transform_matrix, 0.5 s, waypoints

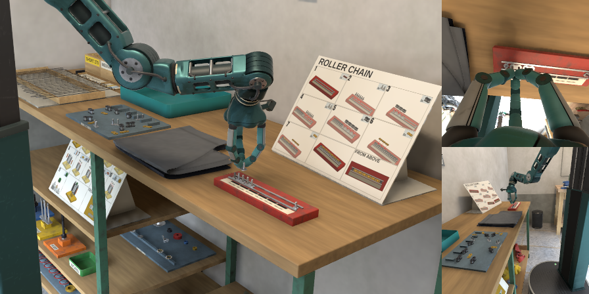R 312 -404 73, 0 1 -100, -71 -70 -1, 2, tips 0 -10 152, 7 4 152, -9 5 153. Base. Camera -835 -966 551, 83 45 -33, 49 -87 3
matrix: 0.701 -0.714 0.004 0.312 -0.714 -0.700 0.006 -0.404 -0.001 -0.008 -1.000 0.073; gripper: 0.002; thumb: 0.000 -0.010 0.152; index: 0.007 0.004 0.152; middle: -0.009 0.005 0.153
base: 0.000 0.000 0.000

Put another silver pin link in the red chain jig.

matrix: 0.682 -0.732 0.002 0.286 -0.732 -0.682 -0.002 -0.462 0.003 0.000 -1.000 0.067; gripper: 0.000; thumb: 0.000 -0.008 0.151; index: 0.007 0.003 0.152; middle: -0.005 0.001 0.150
